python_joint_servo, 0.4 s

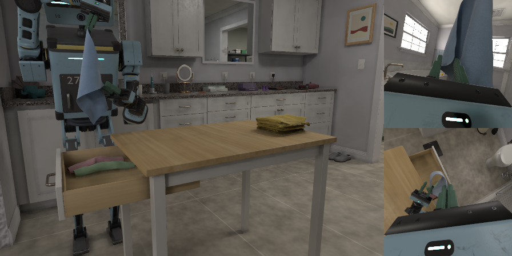R joints 160 -2 -102 72 -73 108 75, 502 -18 1220, 33 -40 -85, -24 -91 34, 2. L joints 37 -5 -9 100 -71 46 -89, 539 22 1003, 45 -74 50, -85 -52 0, 29. Torso joints 406. Base. Camera 1630 -150 1017, -87 45 -18, 46 89 -1
right.servo_j([2.800, -0.026, -1.787, 1.263, -1.273, 1.879, 1.309])
right.gripper.move(0.002)
left.servo_j([0.645, -0.085, -0.152, 1.747, -1.239, 0.803, -1.559])
left.gripper.move(0.029)
torso.move(0.406)
base.move(0.000, 0.000, 0.000)

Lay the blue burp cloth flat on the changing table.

right.gripper.move(0.001)
left.servo_j([0.655, -0.090, -0.160, 1.743, -1.249, 0.792, -1.553])
